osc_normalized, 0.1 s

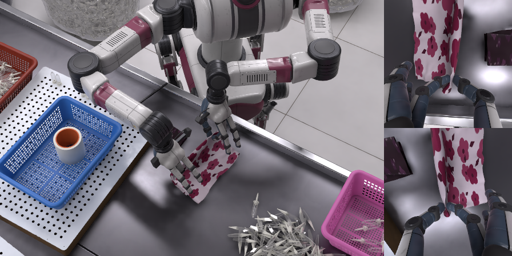R 668 -321 47, 5 20 -98, 82 55 15, 0, tips 0 -14 145, 23 79 145, 0 3 147, -23 78 145. L 567 -175 45, 25 -9 -96, -80 -59 -15, 1, tips 0 17 144, 23 -77 145, 0 -1 145, -23 -80 145. Camera 1616 -485 1647, -56 13 -82, 23 97 0

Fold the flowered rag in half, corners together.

[-0.039, -0.024, -0.045, -0.001, -0.020, -0.015, 1.00, 0.000, 0.000, 0.000, 0.000, 0.000, 0.000, 0.000, 0.000, 0.000, 0.000, 0.000, 0.000, -0.036, -0.024, -0.042, 0.015, -0.014, 0.002, 1.00, 0.000, 0.000, 0.000, 0.000, 0.000, 0.000, 0.000, 0.000, 0.000, 0.000, 0.000, 0.000]
